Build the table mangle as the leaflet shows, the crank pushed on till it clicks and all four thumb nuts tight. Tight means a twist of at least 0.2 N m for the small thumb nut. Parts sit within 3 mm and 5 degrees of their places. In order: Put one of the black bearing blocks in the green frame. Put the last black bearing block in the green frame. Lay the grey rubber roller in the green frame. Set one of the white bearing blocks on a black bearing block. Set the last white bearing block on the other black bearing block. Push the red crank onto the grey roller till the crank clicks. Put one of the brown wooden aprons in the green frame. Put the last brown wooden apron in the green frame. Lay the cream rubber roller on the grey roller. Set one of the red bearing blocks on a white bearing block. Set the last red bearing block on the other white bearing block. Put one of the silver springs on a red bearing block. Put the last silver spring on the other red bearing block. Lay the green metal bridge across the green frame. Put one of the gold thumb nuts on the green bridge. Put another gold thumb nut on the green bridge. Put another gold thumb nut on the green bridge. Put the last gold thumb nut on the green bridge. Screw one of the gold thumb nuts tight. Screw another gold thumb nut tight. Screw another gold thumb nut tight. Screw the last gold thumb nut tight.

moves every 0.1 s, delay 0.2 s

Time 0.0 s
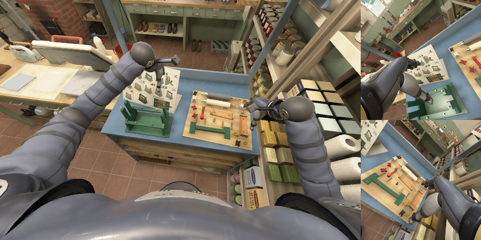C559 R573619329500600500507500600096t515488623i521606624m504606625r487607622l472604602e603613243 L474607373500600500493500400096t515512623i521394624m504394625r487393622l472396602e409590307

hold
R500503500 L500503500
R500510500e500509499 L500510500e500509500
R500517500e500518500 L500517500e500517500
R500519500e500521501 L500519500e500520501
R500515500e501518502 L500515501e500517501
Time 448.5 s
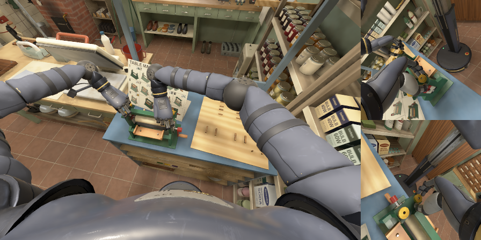C559 R483630329500600501521501402024t515527625i524566626m507568625r490540566l479539559e540569314 L427630342500600500416500554027t515475625i523434626m506432626r490460566l479461560e375559292

Rt500500499i500498499m500495500 Lm500501500
Rm500495500 Lt499495500i500499500
Rt500503499i499497499m500499500 Lt499495500m500499499
Rt501509499i499492499m499498499r500500499 Lt500498499i500503499m500503499
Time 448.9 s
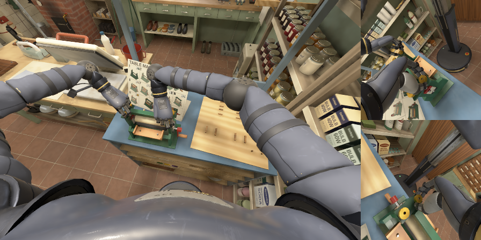C559 R483630329500600501521501402021t515527624i524564626m507563626r490540566l479539559e540569314 L427630342500600500416500554020t515471625i524437626m506434626r490460566l479461560e375559292

Rt501516497i499489498m499495497r500500497l500501498 Lt501494498i499509498m500507498r500500499l500500499
Rt502520494i498487496m499492496l501500497 Lt501488496i499512497m500510497r500500497l500500497
Rt502519494r500500497 Lt501484495i498512497m499511496l501500497
R500500500500508500500m500492497r500500497l501501497e507499501 L499500501500508500500r500500497
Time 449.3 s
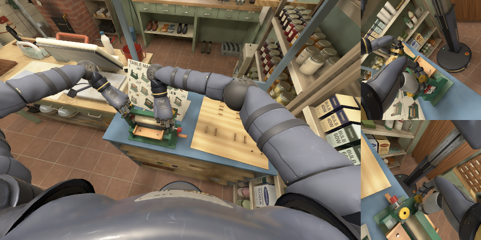C559 R483630329500600501521501402017t514530625i524562626m506562625r490540564l479539558e540569314 L427630342500600500416500554017t515469624i524438626m507435626r490460565l478461559e374559292

R500500500500529500500t503514496i498489497m500494498r500500497l501500497 L499500501500529500500t501484495i498510497r500500497l501499498e516499520
R500501500500547500500t503513496i498490497m500495498r500500497 L500500501501547500500l501500498
R501500500500554501500r500500497l500500498e551510499 L501500501501554501500t502484495r500500497l500500498e526498530
R501500500500554501500t503516496i498489497m500495498l500500498 L501500501500554501500r500500497l500500498
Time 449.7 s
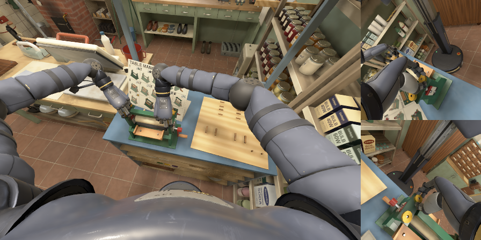C559 R483631329501600501481501402017t514530624i524562626m506562625r490540561l479539554e550571315 L427630342501600501443500582016t515468624i524439626m506436626r490460561l479460556e381560299

R500501500500554501500t503518495m500494497r500501497l500501498e554506492 L500500500500554501500
R500500500500553501500t504519494i498488496m500493497 L500500500500553501500m500508497r500499497l500499498
R500500499500548501500l500501499 L500500499500549501500e513494511
R500501499500543501500r499501499l500501499 L500500499500544501500
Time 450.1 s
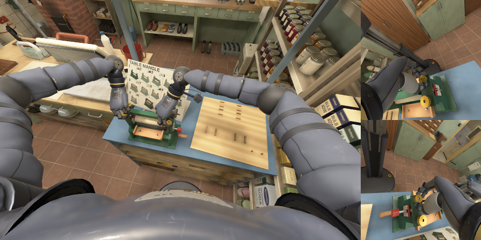C559 R483630329501600500415501447017t514530624i524562626m506562625r491541557l479540552e572573311 L427630342501600501521499598016t516469624i524440626m506437625r491460559l479460553e390558307

R500500499501528501500 L500500499500529501500m500507497r499499499l500499498
R500500498501511501500
Rr500502499l500501500 L499500498499502500500
Lt500483494i498508497r500499499
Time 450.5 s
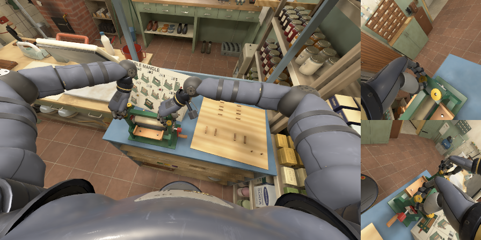C559 R483631329500600501401500488017t513530624i524562626m506562625r490541557l479541551e581571309 L427631342500600501561499580016t516469624i524440626m506437625r490458557l478459551e392557309

hold
Rt504516496i498490497m500494498 Lt500485495i499507497m500505498
R499499499500496500500t502507499i499496499m500498499 L500499498500496500500t500494498i500503499m500502499
R499498499500490500500t500499500i500501500m500501500r500499500 L500498498500490500500t501500500i500499500m500499500r500501501
R500499499500477499500t500498500i500502500m500502500 L499498499500476500500t500502500i500498500m500498500e497500498
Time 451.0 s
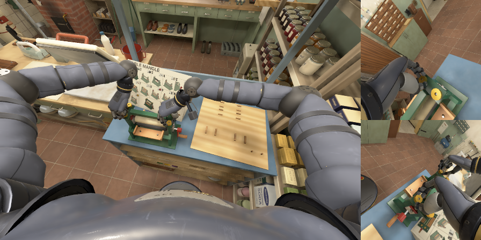C559 R483631329500600500401500487017t513529624i524562626m507562625r490543556l478542551e581572309 L427631342500600500561500580017t516470624i524440625m506437625r490458556l478458551e392557309

R500499499500463499500t499498500i500503500m500504500 L499499499500462500500t500502500i500496500m500497500
R500499500500454500500t499497500i500504500m500504500e463501510 L499499499500454500500t500503500i500496500m500496500
R499500500500450500500t500493500i500510499m500509500r500500503l501498502 L499500500500451499500t500507500i500490500m500492500r500500503l501502502
R499500501500449500500t501495499i500508499r500499504l500499502 L499500500500449499500t500507500m500495500r500501504l500502505e480503482
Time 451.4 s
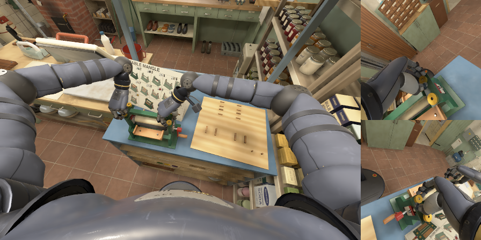C559 R483630329500600500415500447023t514527625i524565626m507565625r490542556l478542551e570572312 L427630342500600500521500598023t516473624i524437625m506434625r490459557l478458551e389558307

R499500500500449499500i500505499m500505500r500497505l501498506 L499500499500449499500t500504500r500501503l500501504
R500500500501449499500t501499500r500499506l500499505e448489503 L500500499501449500500r500501505l500501503
R500501500501449499500t501500500i500499500l500499503 L500502499500449500500t500499500r500500504l500500502
R500501500500462499500r500501503l500500502 L500501499500462499500r500500504
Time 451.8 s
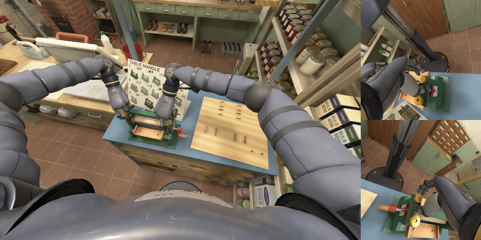C559 R483630329499600500477500403036t514522624i524573625m507572625r490540561l479540555e549570314 L427630342500600500447500585036t515479624i524428625m506428625r490460560l478460555e380559298

R500501500500483499500r500500502l500500502 L501500499501483499500r500500502l501500502
Rr500500502 Lr500500502
Ll500500502
Rt498500500 Ll500500502
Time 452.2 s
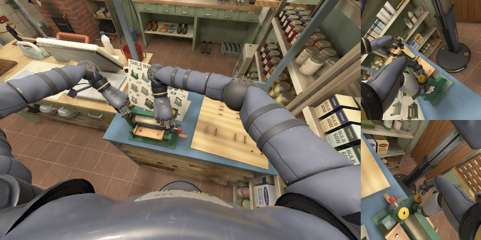C559 R483631329500600500521500402035t516522624i524572625m507572625r490540565l478539559e540569314 L427630342500600501416500553035t516479624i524428625m506428625r490460565l479461557e375560292

R500500500t499500500 L499500500
Rt500504500i500495500m500496500 Lt499495500i500505500m501505500
hold
Rt500504500i500495500m500496500 Lt500495500i500505500m500505500
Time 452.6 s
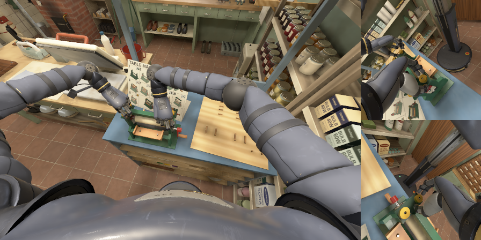C559 R483631329500600500521500402035t515522624i524572625m507572625r490540566l478539559e539569314 L427630342500600501416500554035t516478624i524428625m506429625r490460566l479461559e375560291

Rt500503500i500495500m500496500 Lt500495500i500505500m500501500
Rt500503500i500495500m500496500 Lt500495500i500505500
Rt500503500i500495500m500496500 Li500505500m500499500
Rt500503500i500499500m500496500 Lt500496500i499500500
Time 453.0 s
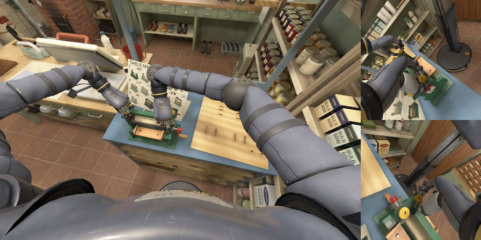C559 R483631329500600500521500402024t515527624i524565625m506567625r490540566l478539559e539569314 L427630342500600501416500554023t515472625i524435625m506433626r490460566l479461559e374560291

Rt500499500m500496500 Lt500495500
R500500500500505500500m500496500 L500500500500505500500t500499500i499502500m500501500
R500500500501525500500t500501500i499497499m499500500e522502503 L500500500500525500500t501495498i500506499m500504499r500500499l500500499e514499518
R501500500501545500500t500509498i499494498m500497498r500500499l501500499 L501501500500545500500t501494497i500507498m500505498r500500497l500500497
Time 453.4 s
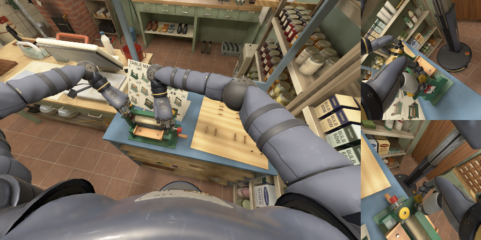C559 R483631329500600500520500402021t515527624i524564626m507563625r490540566l478539559e540569314 L427630342500600501416500555020t515468625i523435626m506432626r490460566l479461559e375560292

R503500502500553501500t501515497i499492498m500496498r500500497l501500497 L502500501500553501500t501492497l501500497
R503500501500554501500t502519495i498490497m500494497e555508496 L502499501500554501500t500491497m500505498r500500497e527497527
R502500500500555501500t504516495r500500497 L501499500500554501500t499489497i499504499r500500497l501499498
R501500499500554501500i498489497m499493497r500500497l500500498e551501491 L501499499500553501500t498487497i499505499m500505499l501499498
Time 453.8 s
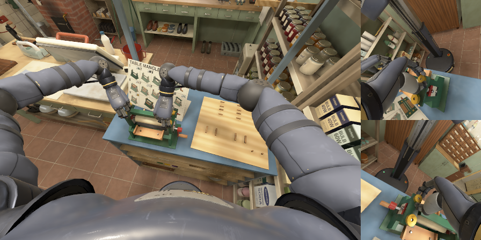C559 R483631329501600501456501410018t513530624i525564626m506562625r490540564l479539557e560572313 L427630341501600501468499595017t517468624i524439625m506434625r490460563l479461557e386559303

R501499498500549501500t505515496l501501498 L501499498500549501500t499486495i499506498m500506498r500500497l500500498
R501500498500544501500m500494498r500500497l501501498 L501499498500544501500t499483494m500506498r500500497l500500498e509492508
R500499498500532501500t505515496r500500497l500501498 L501499498500533500500l500500498e506489506
R500499498501515501500 L501499497499516500500r500499497l500499498
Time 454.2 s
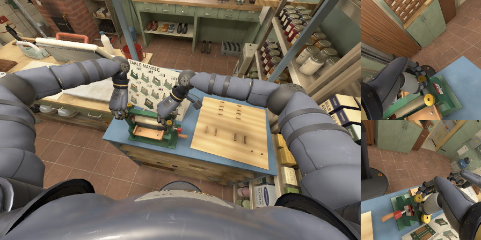C559 R483631329501600500406501467017t513530624i525563626m506561624r490540561l479540555e578571310 L427631342501600501543499590016t516468624i524440625m506435625r490460560l479460554e392557309

Rt506516495r500501497l500500498 Lt498484495l500499498
hold
R500499498500500500500l500501498 Lr499499499l500499499
R500499497500498500500t502508498i499495499m500498499l500501500 L500498496500497500500t499492498i499502500m500503499r500499500
